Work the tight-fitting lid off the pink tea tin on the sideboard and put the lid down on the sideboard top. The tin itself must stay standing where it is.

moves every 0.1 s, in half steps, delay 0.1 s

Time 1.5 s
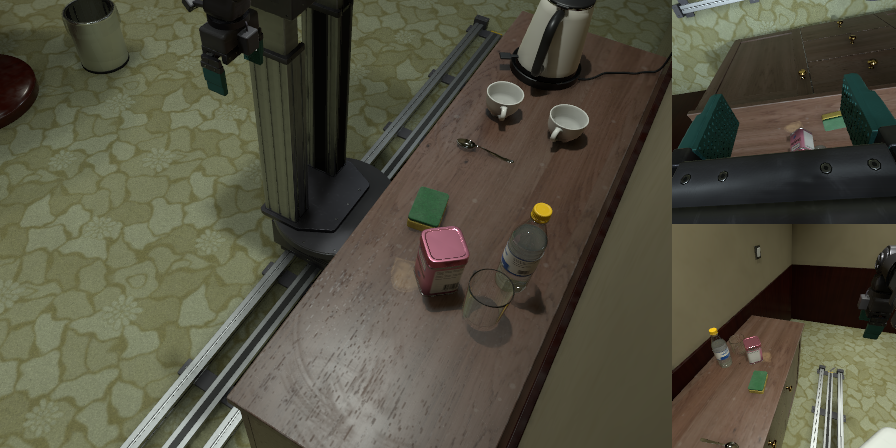C551 R458665468498600503554498584094e469616489

hold
R501500498
R504500493499506497500
R511500485497512495500
R521500475498520493500
R529500463497530489500
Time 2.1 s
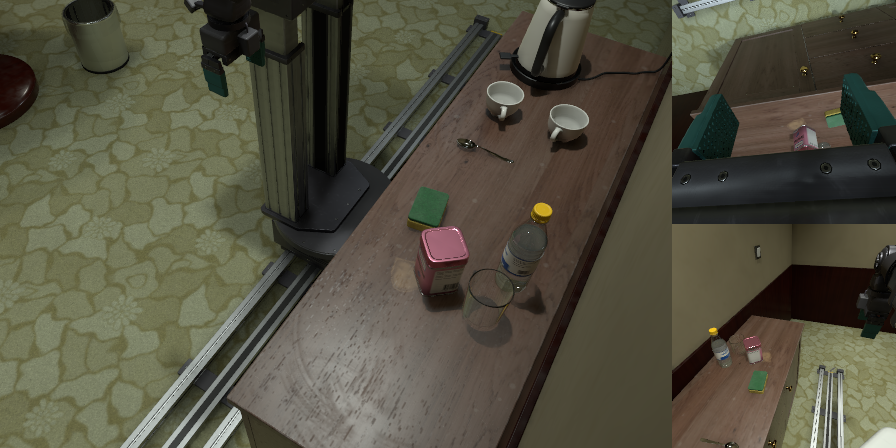C551 R459665466500600502558498582094e469616488

R538498453499538485500
R547498446500544481500
R555496438501550477500
R566492431504556474500
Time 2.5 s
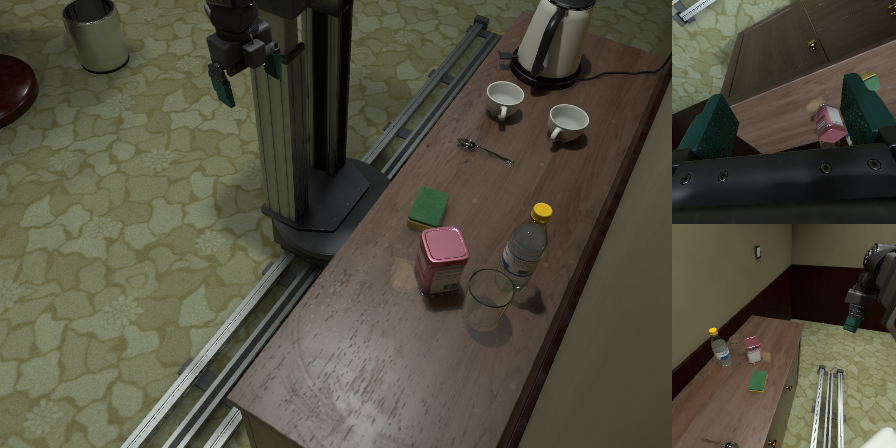C551 R466664456510599500576492564094e471616481

R576490428508562469500
R583488426513566466500
R589484424519566466500
R596480423526568464500
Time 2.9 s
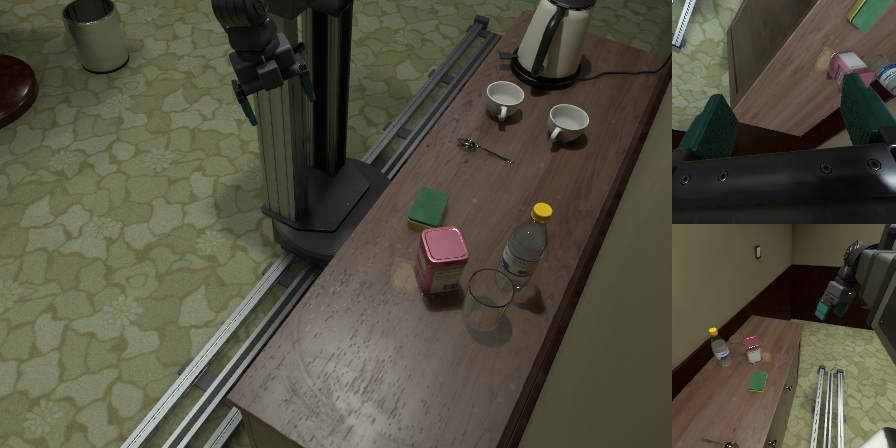C551 R481662441529596497593472525094e476616468

R601478427531568462500
R607476429537566462500
R607472433543562463500
R608468438547560465500
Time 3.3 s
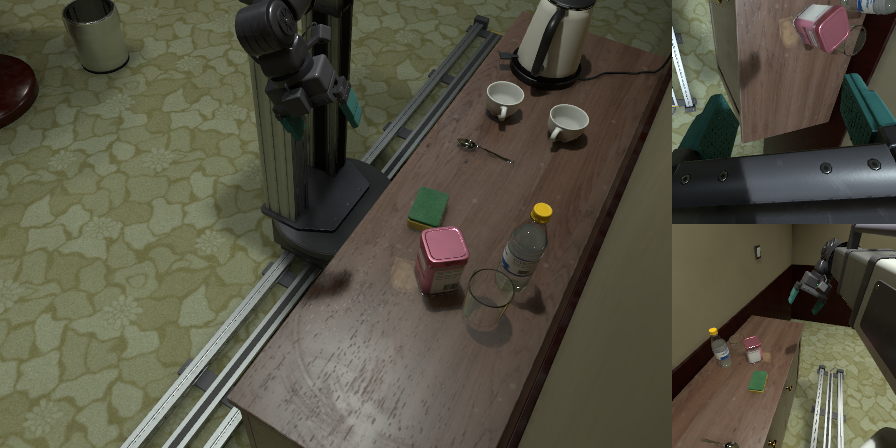C551 R501658425551586497582450472094e484616453

R606466445550556468500
R604466451554550469500
R597466458553544471500
R592468462552538475500
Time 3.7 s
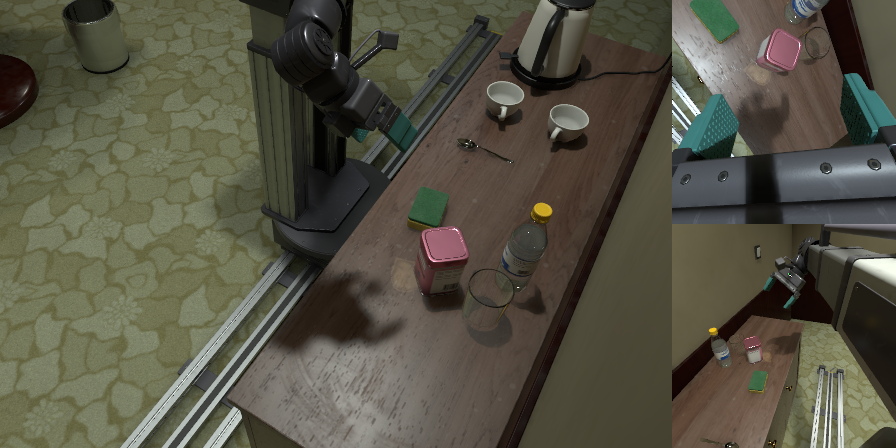C551 R523653414569572502549455426094e495616439

R583468470550532480500
R573472475545526483500
R563474480540520486500
R551478485535516488500
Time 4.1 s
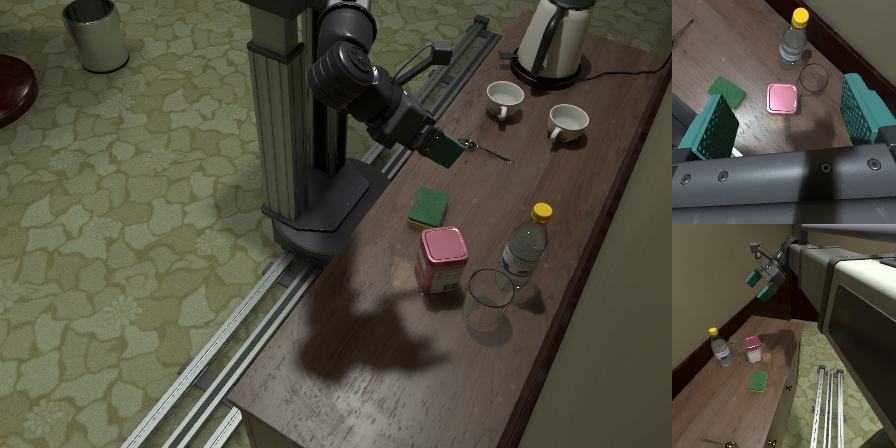C551 R540647407580560508524481405094e505616429

R538482487526512491500
R526488491516508495500
R514494496509504497500
R506496500
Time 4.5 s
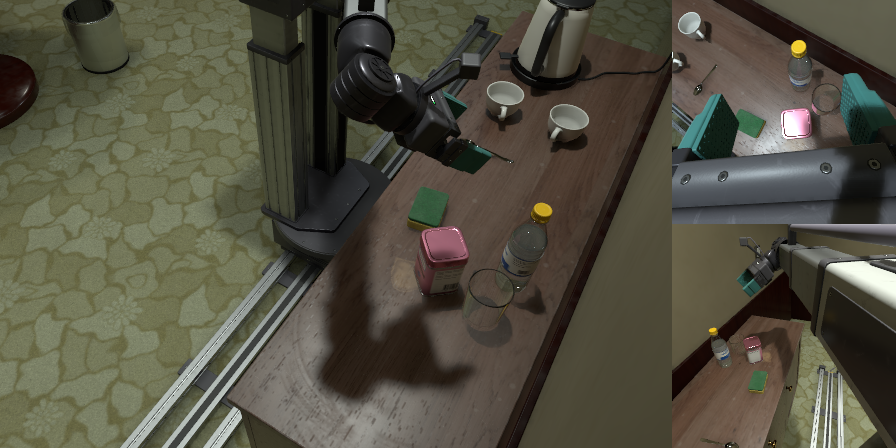C551 R548644405584553511514499401094e510616424

hold
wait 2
R498502499
R498506499
R500516500e500516500
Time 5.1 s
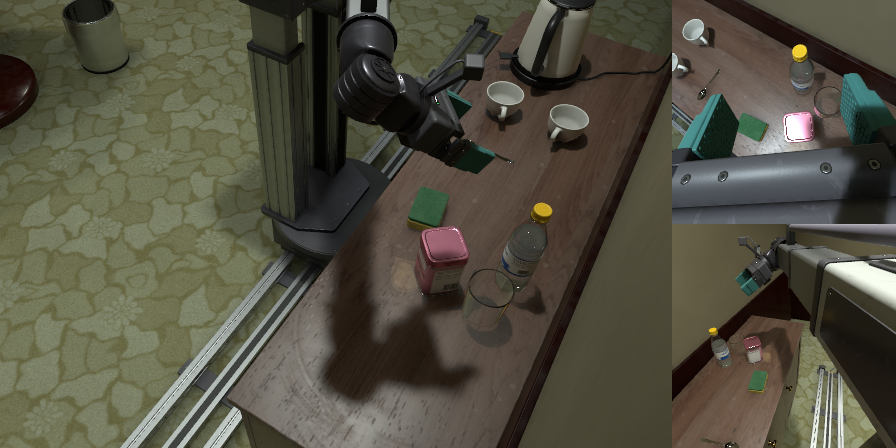C551 R549644405585552512513501401094e510616424

R500528500e500528500
R500538500e500538500
R500548500e502542501
R500556500e504546501
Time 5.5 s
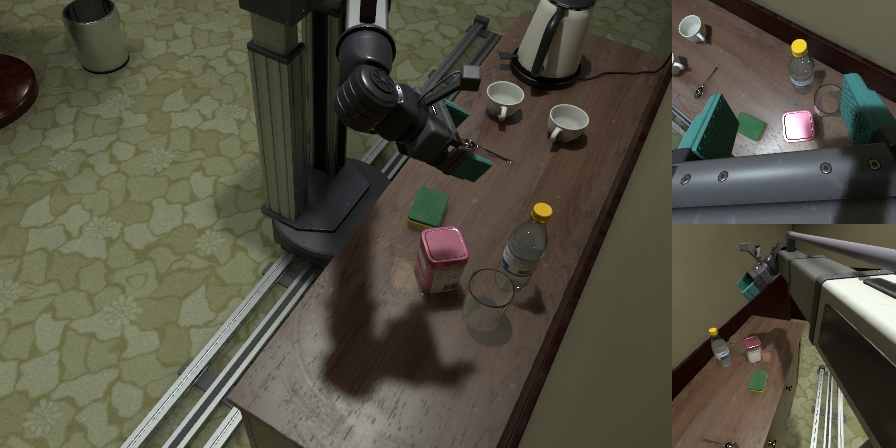C551 R549649405585552512513501401094e510621424

R500560500e504546501
R500554500e502546501
R500554500e502546501
R500552500e500546500
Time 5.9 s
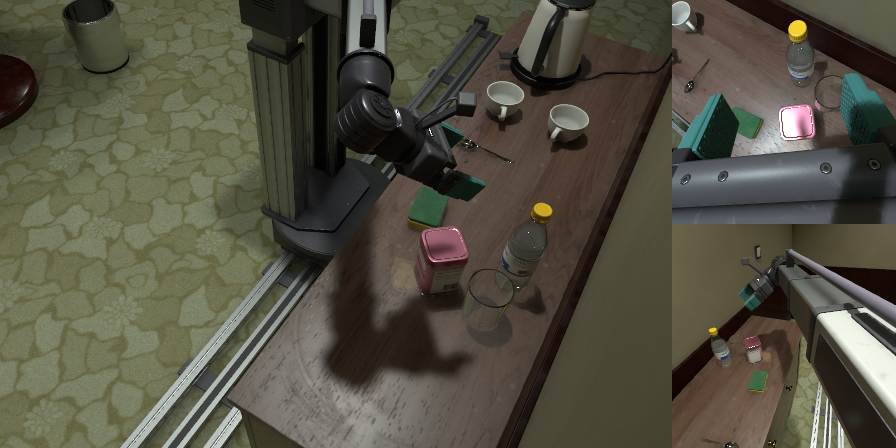C551 R549660405584553512514501401094e511631424

R500554500e502546501
R500554500e502546501
R500554500e502546501
R500552500e500546500
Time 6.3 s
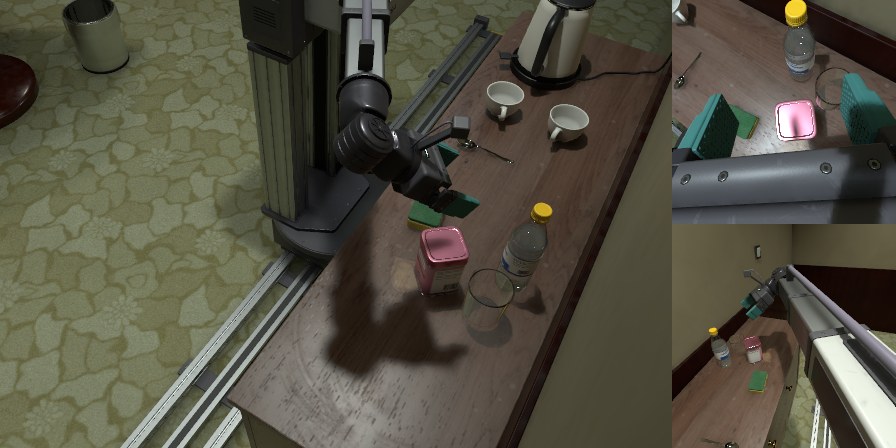C551 R549670405584554512513501401094e511641424

R500552500e500546500
R500554500e500546500
R500554500e500546500
R500552500e500546500
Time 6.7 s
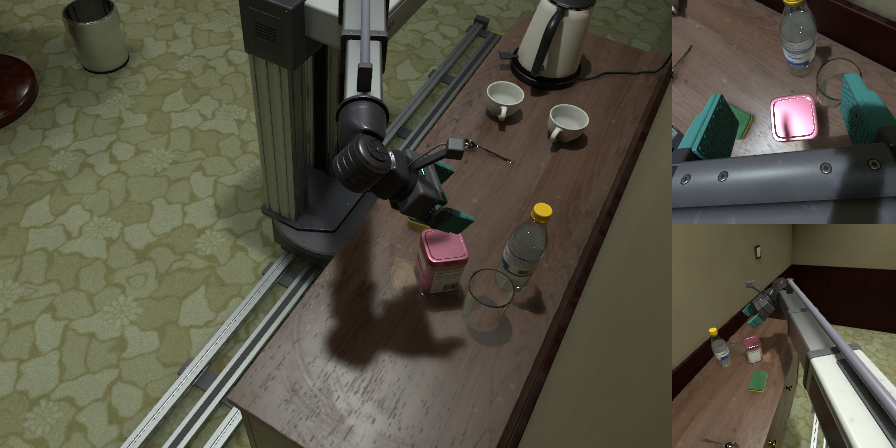C551 R549680405584554512513501401094e511651424

R500552500e500546500
R500552500e500546500
R500554500e500546500
R500552500e500546500
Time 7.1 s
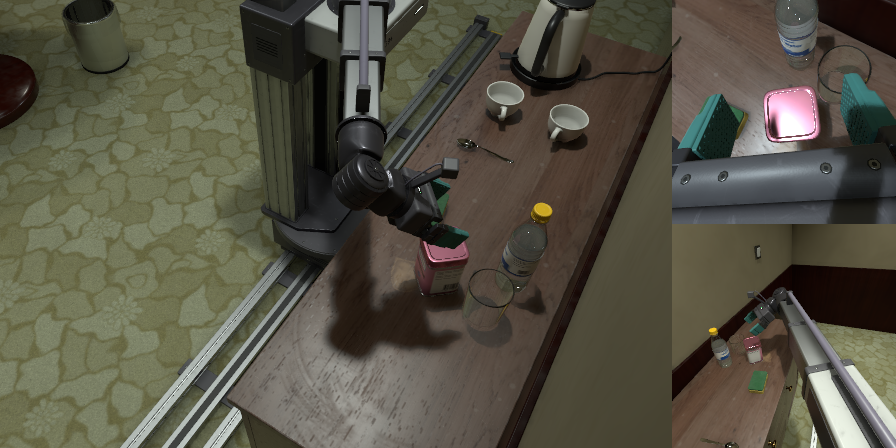C551 R549690405584553512513501401094e511661424

R500548500e498546499
R500538500e496544499
R500526500e498530499
R500514500e498514499
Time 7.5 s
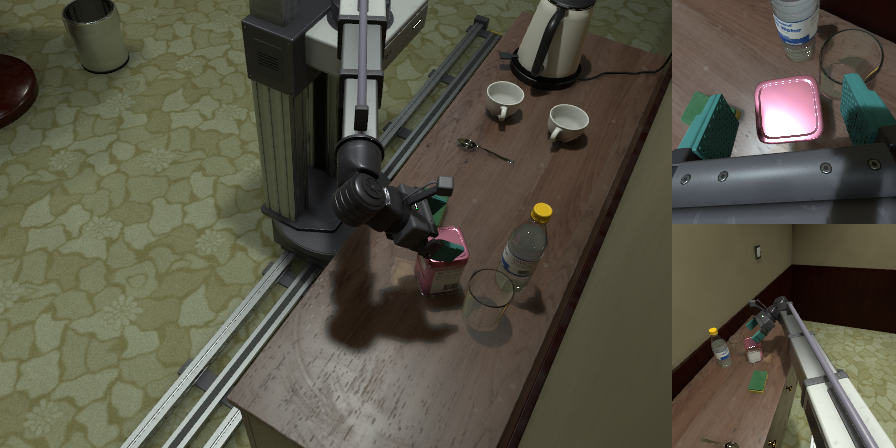C551 R549699405584552512513501401094e511671424

hold
hold
hold
R495500503
R492500504
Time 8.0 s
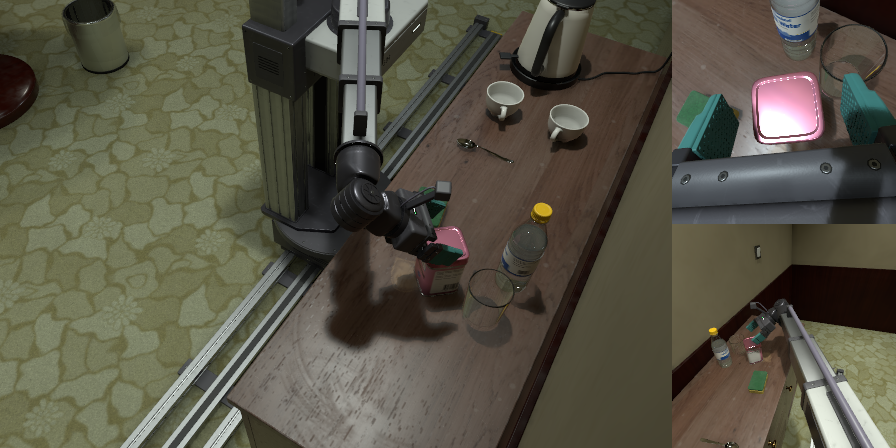C551 R549700405585552512513501401094e510673424

hold
R497500501
hold
hold
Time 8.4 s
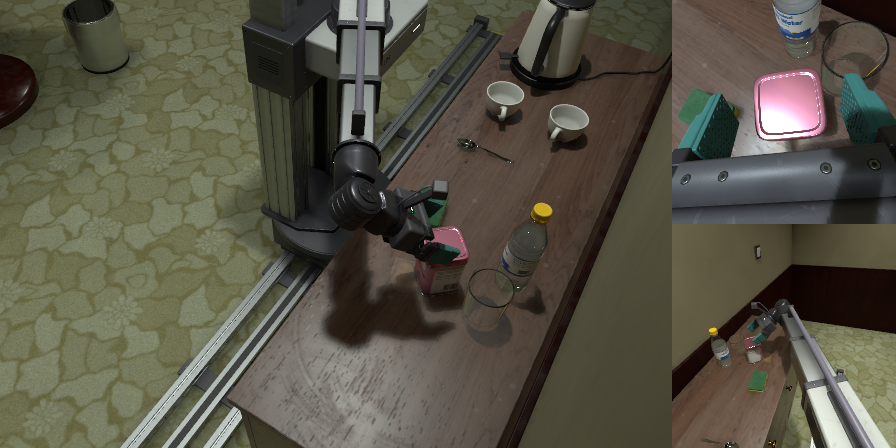C551 R548700405585552512513501401094e510673424

hold
R502508501e502508501
R500524500e502522501
R500540500e500538500
R500552500e502546501
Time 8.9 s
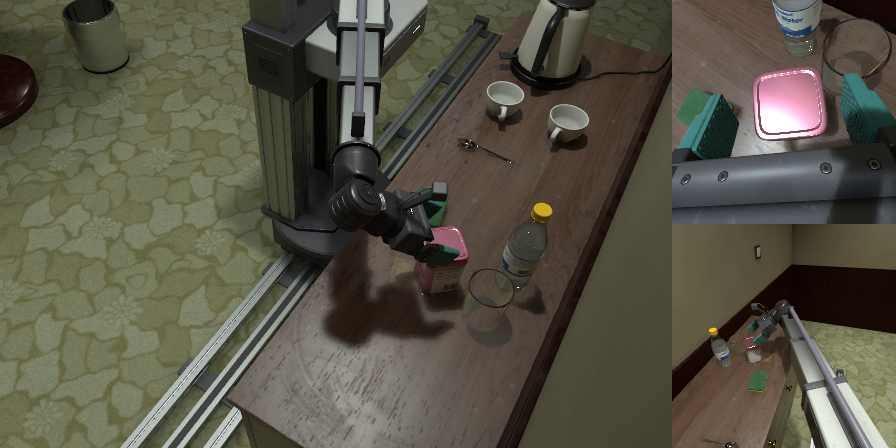C551 R548703405585552512513501401094e510675425

R500560500e504546501
R500558500e504546501
R500554500e502546501
R500552500e500546500
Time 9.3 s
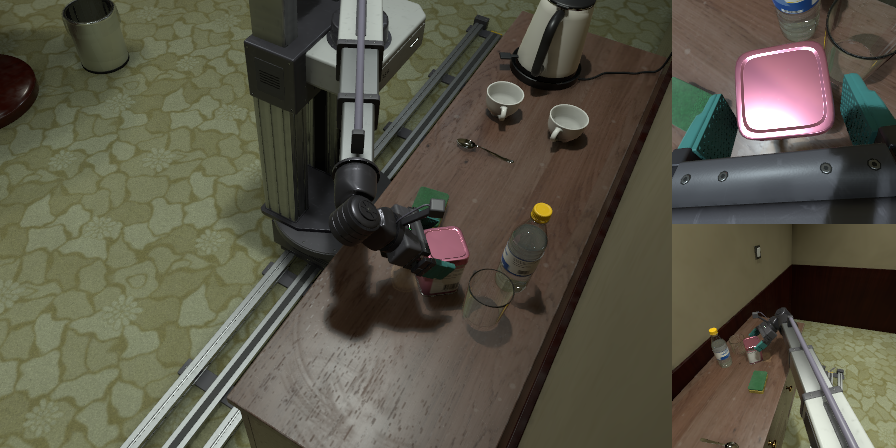C551 R548713405584554512514501401094e510685425

R500550500e500546500
R500540500e496546499
R500524500e498528499
hold
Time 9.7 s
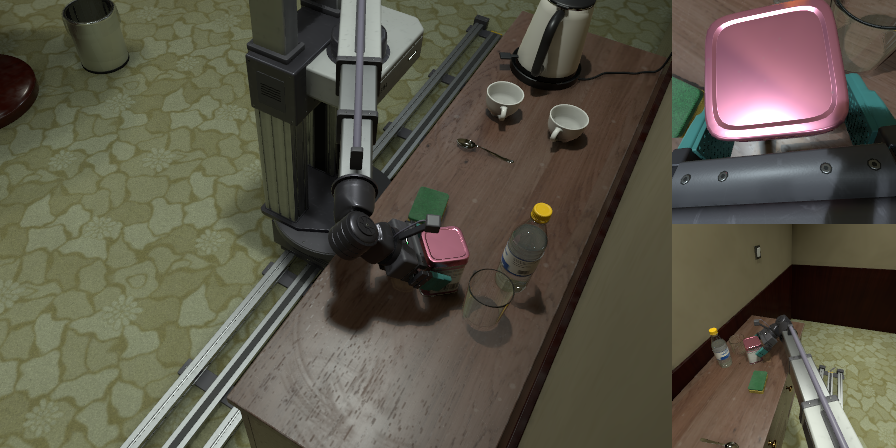C551 R548723405584552512513501401094e510695425

R500498500
hold
hold
R500500500500500500481
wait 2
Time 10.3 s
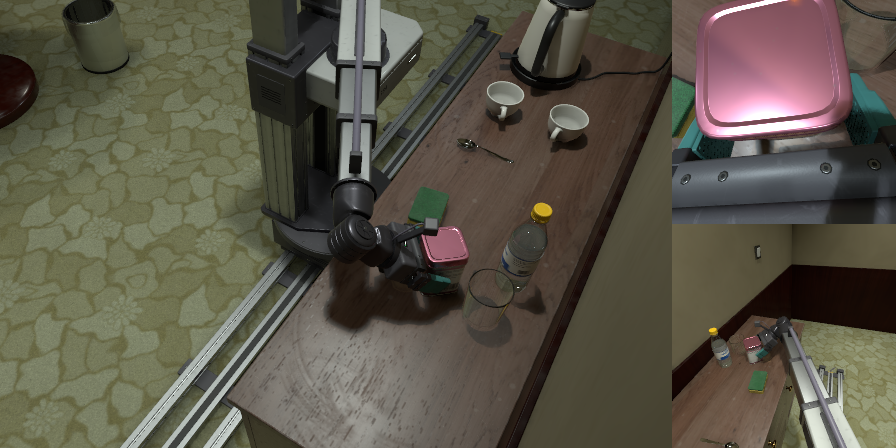C551 R548724405585552512513501401094e510696424

hold
hold
hold
hold
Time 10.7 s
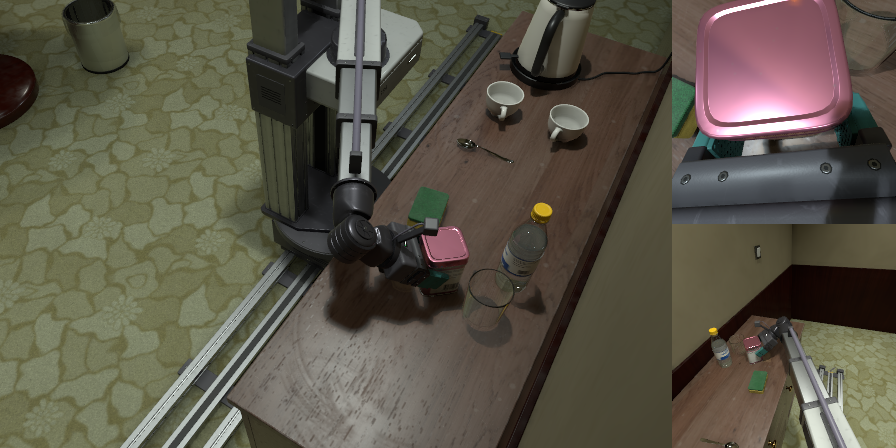C551 R548724405585552512513501401075e510696424

R504496501501500498500
R508490501502500494500
R512486502501500492500
R511486504501500490500
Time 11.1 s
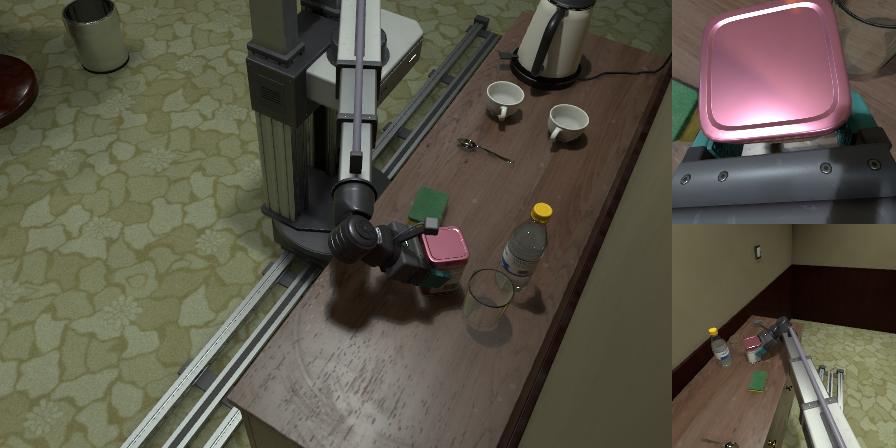C551 R549722406586549512514501401076e510696424

R507488504
hold
hold
R498500499501500498490
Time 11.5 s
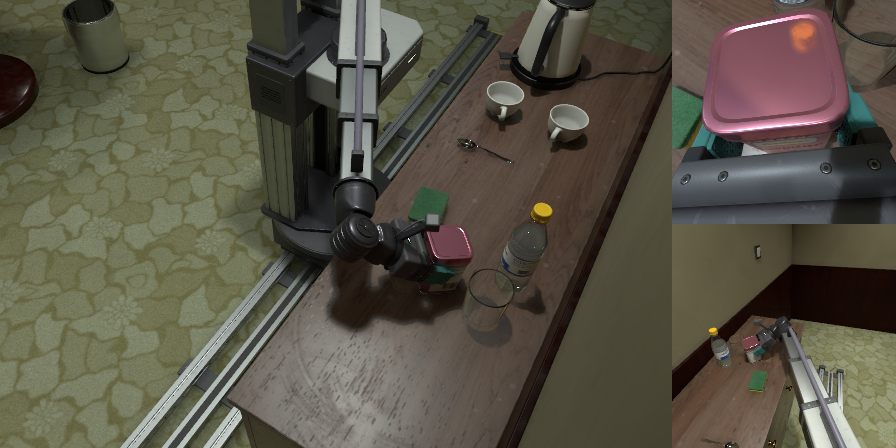C551 R551721406588546512514501401076e510695425

R498500499500500500490
R500500500500500500490
hold
R500500500500500500490
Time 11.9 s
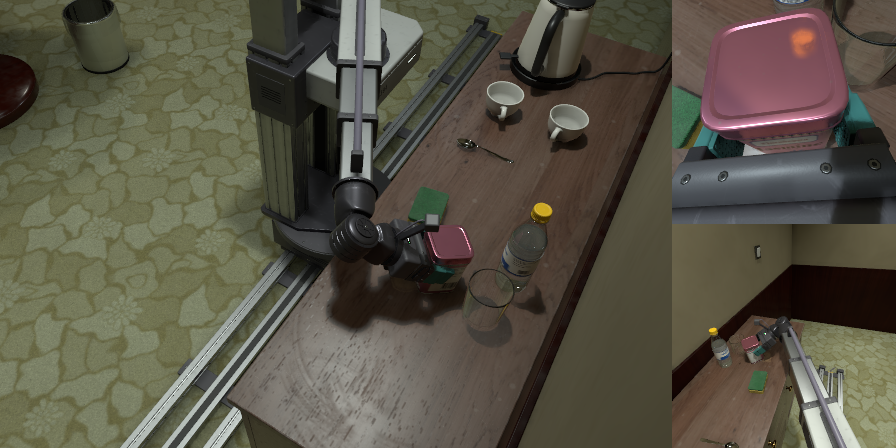C551 R551721406588546512514501401073e510695425

R498500499500500500490
R498502499500500500490
R492504499499500502500
R486508498499500504500
R482512496500500506500
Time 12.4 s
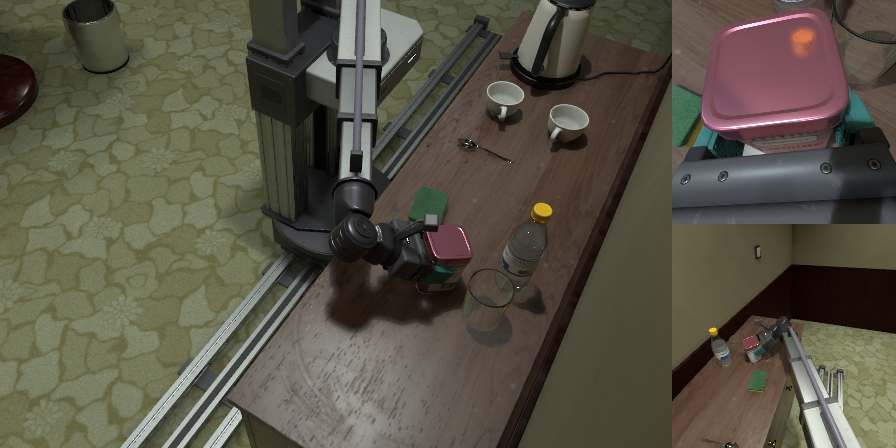C551 R550721406588546512514501401074e510695425

R485514495499500510500
R487516496
R490514497499502508500
R507508498498502506500
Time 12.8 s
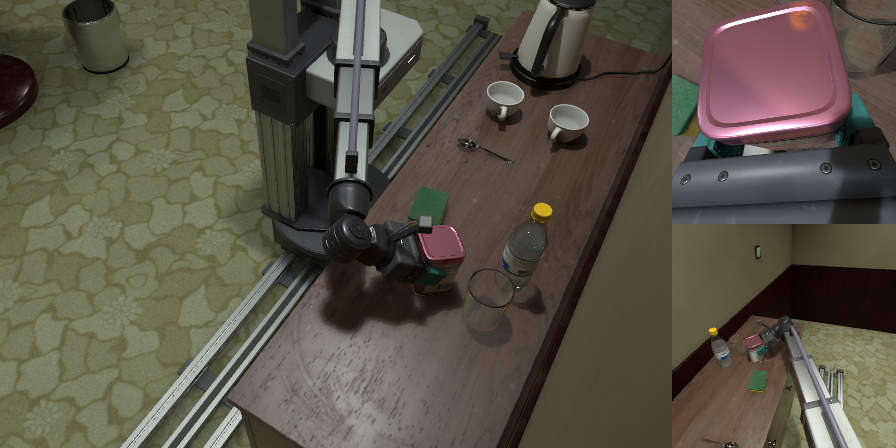C551 R547722406587548512514501401074e508696424

R523504501499500502520
R521502500
R508502502
hold
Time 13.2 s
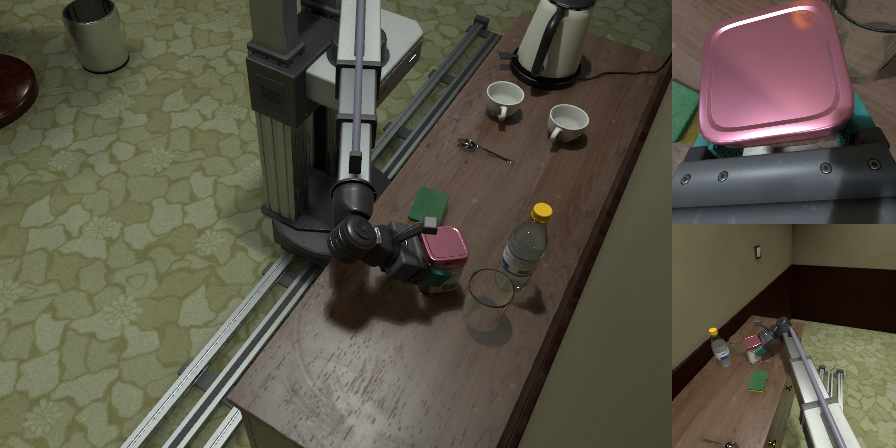C551 R549722406587548512513501401074e509696424

hold
hold
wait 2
R500498500
R500488500e500486500
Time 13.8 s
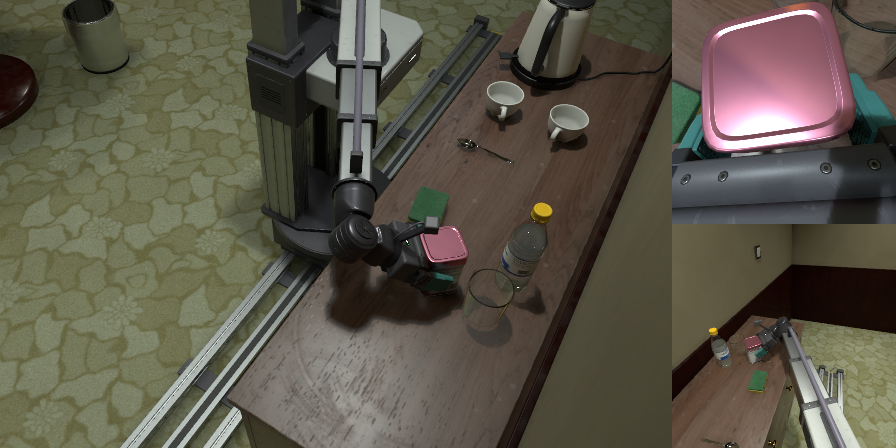C551 R549722406586549512513501401094e510696425

R500470500e500470500
R500454500e498458499
R500444500e498452499
R500440500e496454499
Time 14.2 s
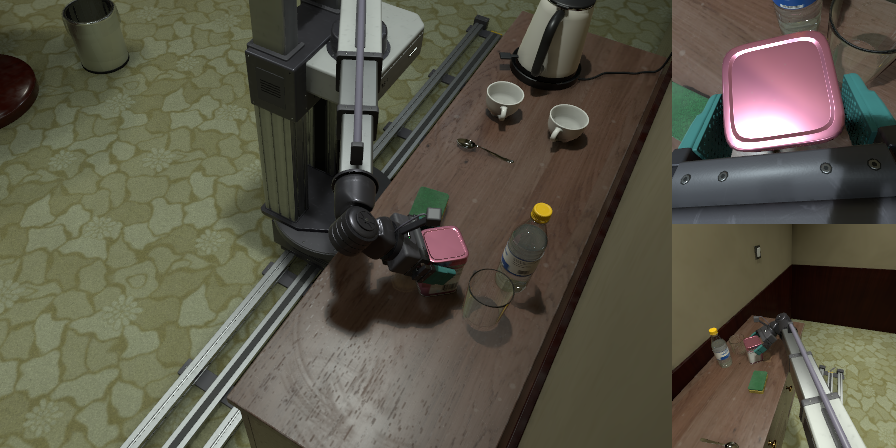C551 R549715406586549512513501401094e510691425

R500444500e498454499
R500450500e500454500
R500460500e502454501
R500476500e502472501
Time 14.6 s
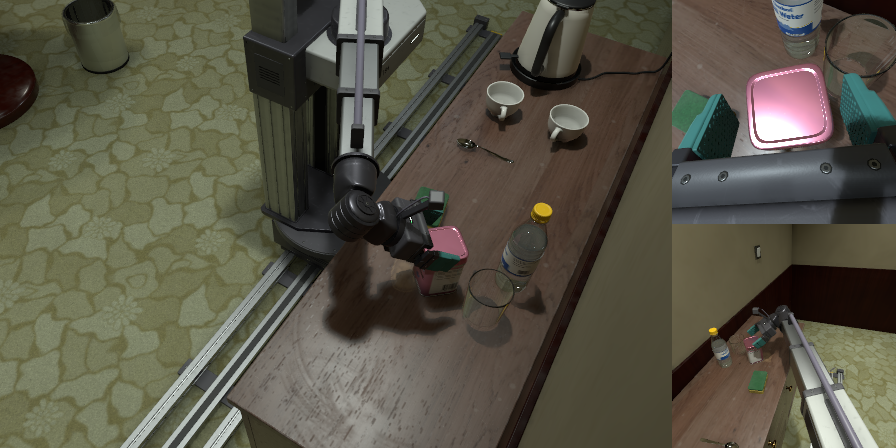C551 R549705406587548512513501401094e510680425

hold
hold
hold
hold
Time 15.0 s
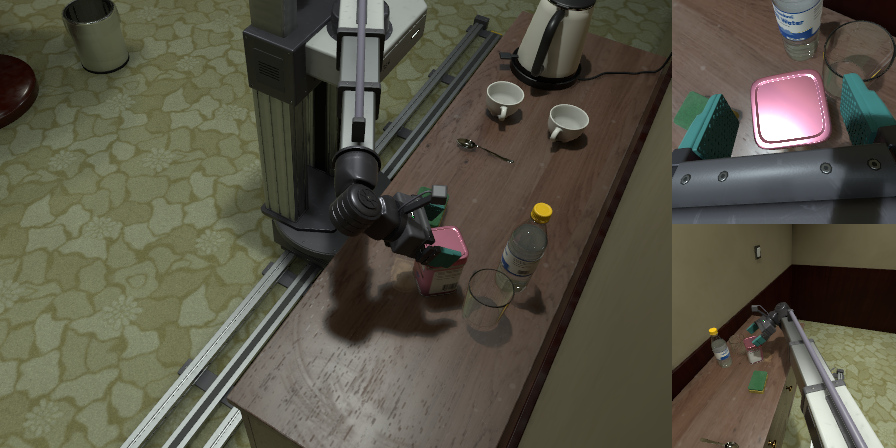C551 R549703406586549512513501401094e510677425

R508520501498500514500
R516536501497500524460
R514528502496500520460
R504512501498500508460
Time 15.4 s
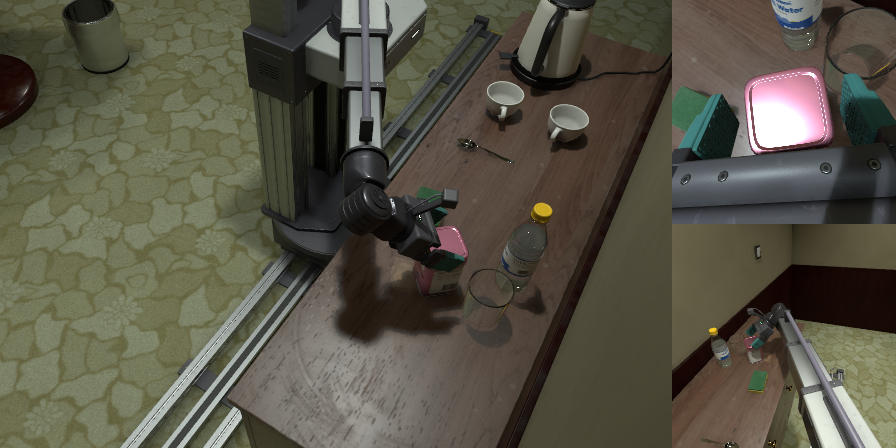C551 R551707406581558511513501401094e513677425

hold
R500500500500500500460
R500500500500500500460
R500500500500500500490
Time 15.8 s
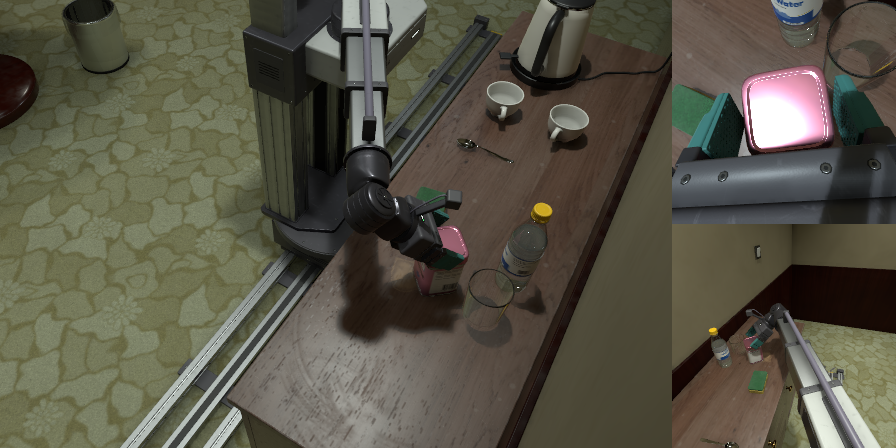C551 R551708406580559511513500401081e515677426

R500500500500500500490
R500500500500500500490
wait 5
R500496500
R500482500e500484500
R500468500e500468500
R500462500e500464500
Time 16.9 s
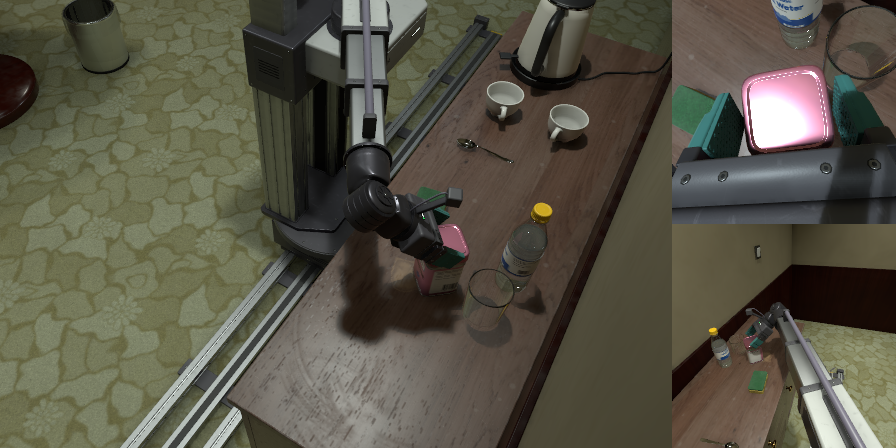C551 R551706406580559511513500401081e515675426

R500472500e500472500
R500486500
hold
hold
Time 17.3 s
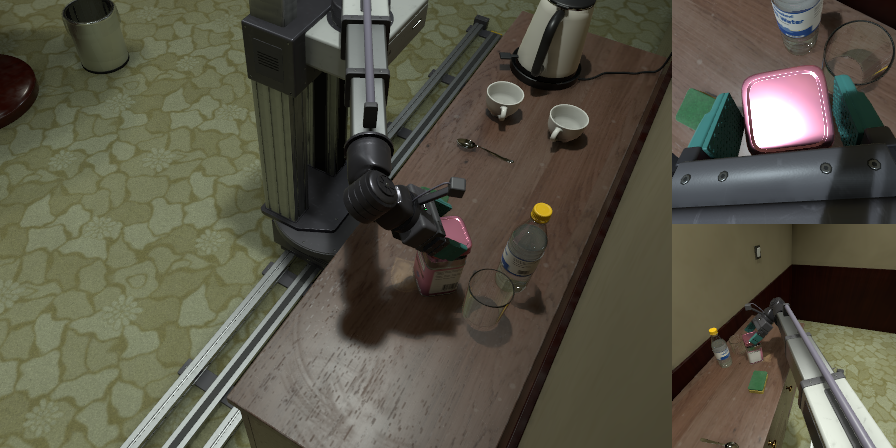C551 R551701406580560511513500401081e515670426

hold
hold
R494498486
R473498441
R442500387
